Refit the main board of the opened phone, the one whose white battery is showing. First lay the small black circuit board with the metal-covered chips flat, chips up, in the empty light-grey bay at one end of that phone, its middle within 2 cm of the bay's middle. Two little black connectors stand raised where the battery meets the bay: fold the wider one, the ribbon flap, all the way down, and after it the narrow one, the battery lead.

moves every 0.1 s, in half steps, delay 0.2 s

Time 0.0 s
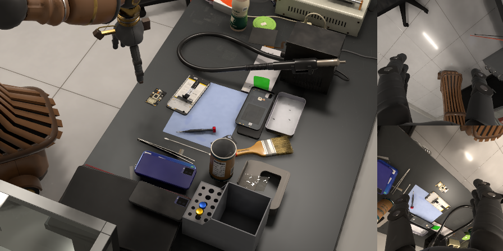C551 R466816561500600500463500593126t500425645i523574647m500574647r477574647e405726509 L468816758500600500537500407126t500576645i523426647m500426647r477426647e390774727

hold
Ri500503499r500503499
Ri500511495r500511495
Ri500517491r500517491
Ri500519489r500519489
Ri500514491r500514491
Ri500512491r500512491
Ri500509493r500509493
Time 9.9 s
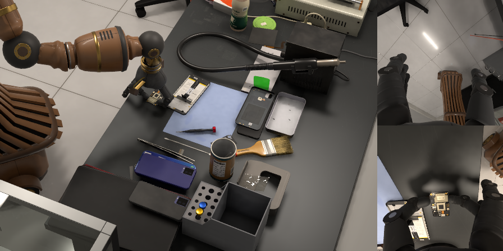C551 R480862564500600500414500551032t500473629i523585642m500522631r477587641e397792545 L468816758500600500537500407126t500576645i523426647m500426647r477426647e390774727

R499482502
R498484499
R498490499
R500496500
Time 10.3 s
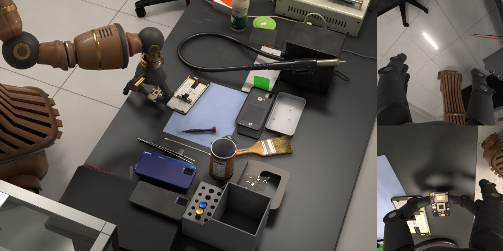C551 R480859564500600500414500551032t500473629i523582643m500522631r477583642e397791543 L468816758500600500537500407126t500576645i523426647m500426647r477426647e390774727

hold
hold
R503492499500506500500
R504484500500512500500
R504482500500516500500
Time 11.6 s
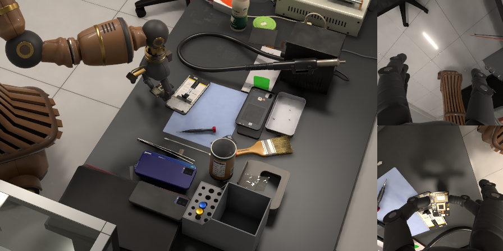C551 R483852563500600500435500576032t500473629i523582643m500522631r477583642e400789542 L468816758500600500537500407126t500576645i523426647m500426647r477426647e390774727

R510498497500530500500
R510498497500530500500
R509498499500530500500
R509500499500532500500
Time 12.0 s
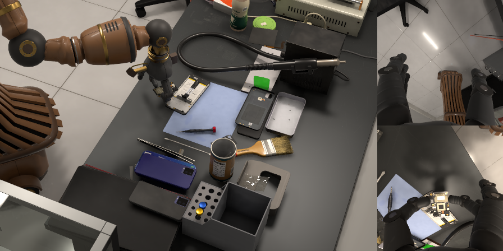C551 R485851563499600500454500589032t500473629i523582643m500522631r477583642e402789543 L468816758500600500537500407126t500576645i523426647m500426647r477426647e390774727

R512500498500532500500
R512498498500532500500
R510498497498532499500
R510498497498532499500
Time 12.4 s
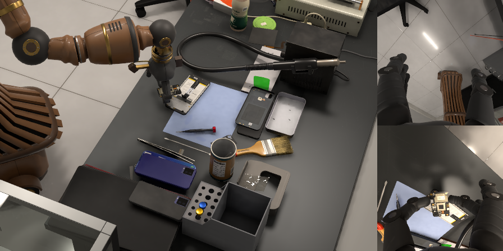C551 R488851563499600500477500597032t500473629i523582643m500522631r477583642e404789544 L468816758500600500537500407126t500576645i523426647m500426647r477426647e390774727

R510498497500532500500
R510500497500530500500
R509500499500530500500
R511500500500530500500
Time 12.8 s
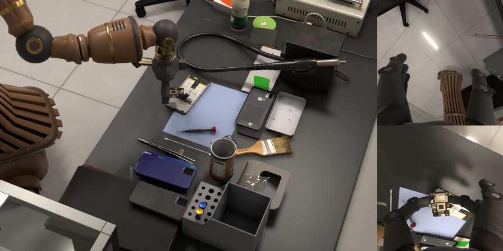C551 R490851562499600500502500600032t500473629i523582643m500522631r477583642e406789546 L468816758500600500537500407126t500576645i523426647m500426647r477426647e390774727

R512500498501528498500
R509500499501526498500
R507502499500526500500
R507504499500524500500
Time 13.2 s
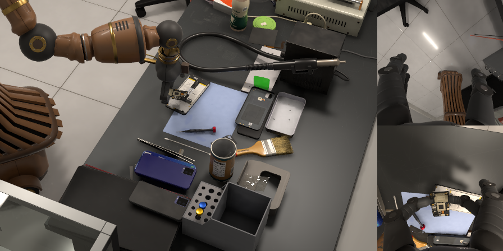C551 R493851562500600500524500597032t500473629i523582643m500522631r477583642e408788548 L468816758500600500537500407126t500576645i523426647m500426647r477426647e390774727

R507504499500522500500
R507504499500522500500
R507504499500520500500
R507506499500518500500
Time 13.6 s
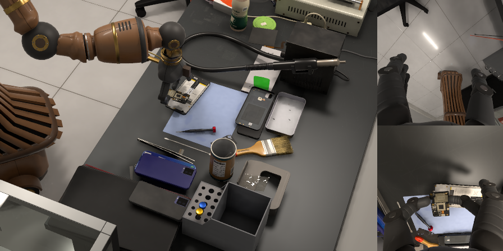C551 R494852562499600500541500591032t500473629i523582643m500522631r477583642e409788549 L468816758500600500537500407126t500576645i523426647m500426647r477426647e390774727

R504508500498514499500
R503508499498508499500
R500508500
R498510499
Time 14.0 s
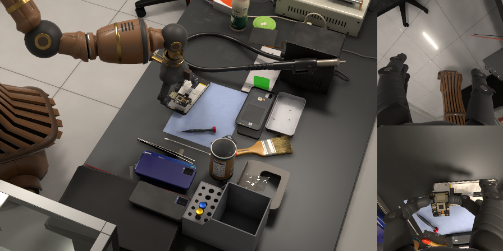C551 R496854562499600500552500585032t500473629i523582643m500522631r477583642e411789551 L468816758500600500537500407126t500576645i523426647m500426647r477426647e390774727

R498510499
R498508499
R500504500
R500502500
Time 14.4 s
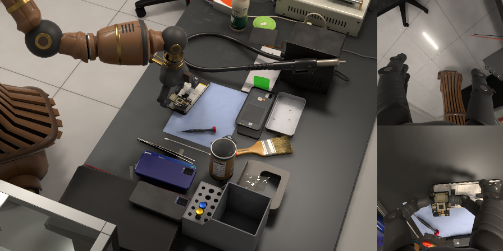C551 R495856561499600500553501585032t500473629i523582643m500522631r477583642e411789552 L468816758500600500537500407126t500576645i523426647m500426647r477426647e390774727

hold
hold
R498500499502500501500
R497502501
R499502502503500499500
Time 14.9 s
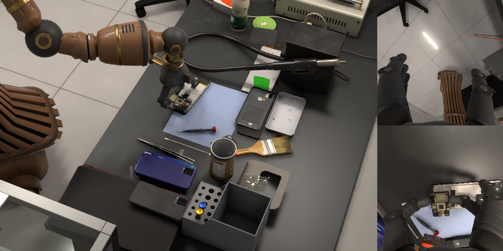C551 R496857561499600500553500585032t500473629i523582643m500522631r477583642e411789552 L468816758500600500537500407126t500576645i523426647m500426647r477426647e390774727

R497502501
R498502499504502500500
R500502500
R500502500504500502500
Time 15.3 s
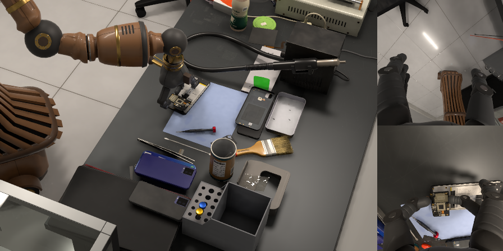C551 R495857562500600501553499585032t500473629i523582643m500522631r477583642e410789552 L468816758500600500537500407126t500576645i523426647m500426647r477426647e390774727

R499504502504500502500
R497502501504500500500
R497502501
hold
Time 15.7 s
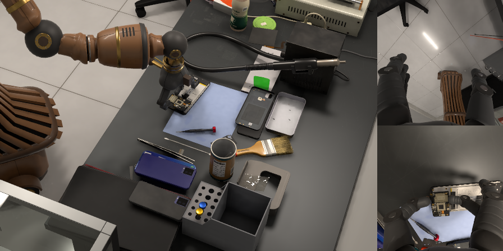C551 R495858562499600505554497584032t500473629i523582643m500522631r477583642e411789552 L468816758500600500537500407126t500576645i523426647m500426647r477426647e390774727

R500500500502500501500m500493497
R500500500
hold
hold
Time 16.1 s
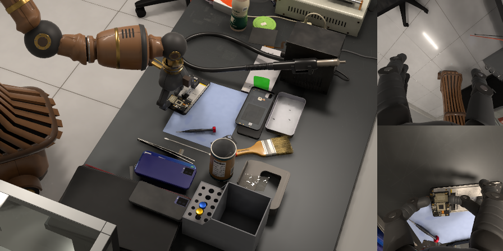C551 R495859562499600506553495584032t500473629i523582643m500522631r477583642e411789551 L468816758500600500537500407126t500576645i523426647m500426647r477426647e390774727

Ri500504498r500504498
hold
Ri500504498r500504498
Ri500504498r500504498
Ri500504498r500504498
Ri500504498r500504498
Ri500504497r500504497
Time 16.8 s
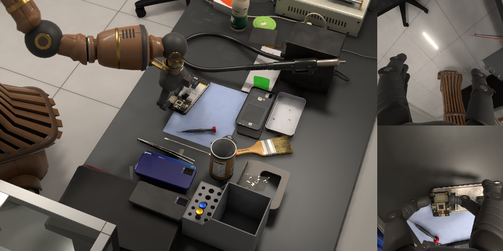C551 R495859562499600507553495584032t500472629i523588640m500522631r477588640e411789551 L468816758500600500537500407126t500576645i523426647m500426647r477426647e390774727

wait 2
R500500500
hold
R500502500
hold
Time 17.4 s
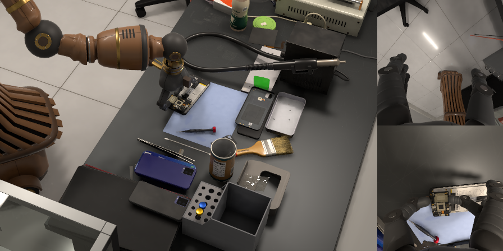C551 R495859562499600507553495584032t500472629i523592637m500522631r477592637e411789551 L468816758500600500537500407126t500576645i523426647m500426647r477426647e390774727

R498502499499500497500
hold
hold
R500500500
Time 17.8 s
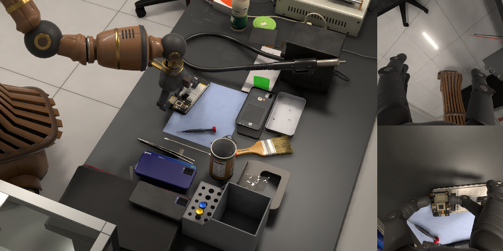C551 R495860562500600506553495584032t500472629i523592637m500522631r477592637e410789551 L468816758500600500537500407126t500576645i523426647m500426647r477426647e390774727

R500502500498500499500
R500502500
R500502500
hold
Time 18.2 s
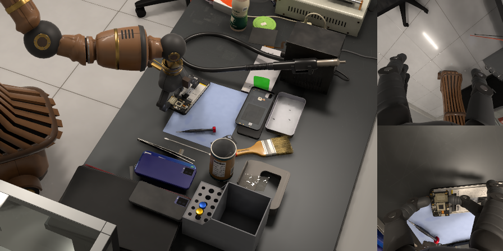C551 R495860562500600505553495584032t500472629i523592637m500522631r477592637e410789551 L468816758500600500537500407126t500576645i523426647m500426647r477426647e390774727

R500502500499500497500
hold
hold
hold
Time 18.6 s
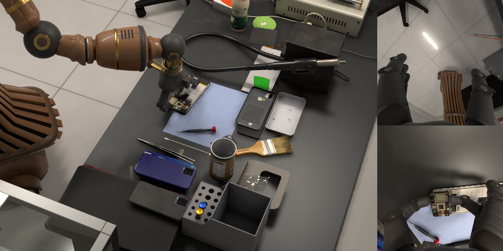C551 R495861562501600505553495584032t500472629i523592637m500522631r477592637e410789551 L468816758500600500537500407126t500576645i523426647m500426647r477426647e390774727

R498500499500502500500
hold
R500500500
R500500500503500499500
R499502502
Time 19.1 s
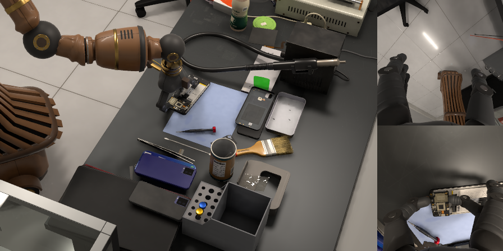C551 R495861562501600505554495584032t500472629i523592637m500522631r477592637e410790551 L468816758500600500537500407126t500576645i523426647m500426647r477426647e390774727

hold
hold
R500500500
hold
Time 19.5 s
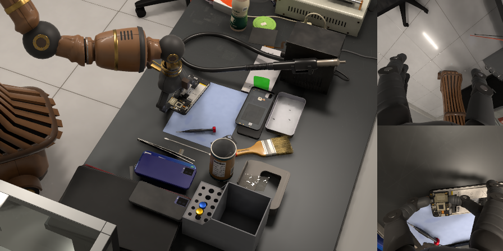C551 R495861562502600506554494584032t500472629i523592637m500522631r477592637e409790551 L468816758500600500537500407126t500576645i523426647m500426647r477426647e390774727

R501500503
R501500503502500501500
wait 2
R500498500502500501500
hold
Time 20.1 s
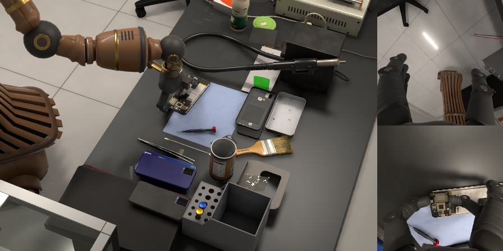C551 R495862562501600507554494584032t500472629i523592637m500522631r477592637e410789552 L468816758500600500537500407126t500576645i523426647m500426647r477426647e390774727

hold
R500500500
hold
hold
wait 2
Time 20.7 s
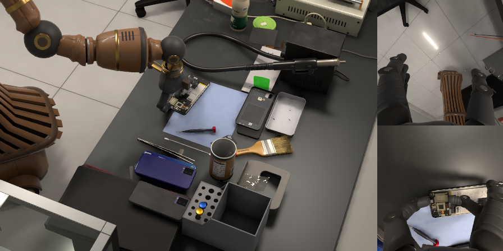C551 R495862562501600508554493584032t500472629i523592637m500522631r477592637e410789552 L468816758500600500537500407126t500576645i523426647m500426647r477426647e390774727

hold
R500498500500498500500
hold
R501500498
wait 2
Rt500503499i500503498m500495498r500503498
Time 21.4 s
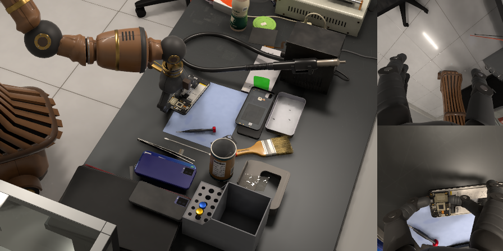C551 R495862562501600508553493584032t500472629i523592637m500522631r477592637e410789552 L468816758500600500537500407126t500576645i523426647m500426647r477426647e390774727

Rt500501500i500501499m500498500r500501499
Rt500499500i500499500m500501500r500499500
Rt500498500i500499501m500502500r500499501
Rt500496500i500499501m500504500
Rt500494500i500503498m500507500r500503499
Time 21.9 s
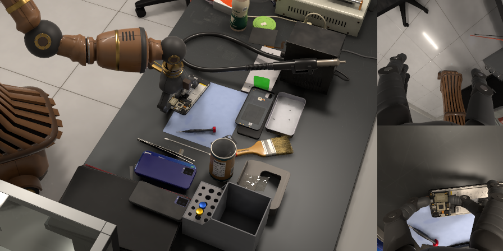C551 R496862562501600508553493584033t500472629i523592637m500522631r477592636e410789552 L468816758500600500537500407126t500576645i523426647m500426647r477426647e390774727

Rt500495500i500506496r500506496
Ri500508494r500507495
Rt500500499i500507495r500506495
R499498502t500501500i500504496
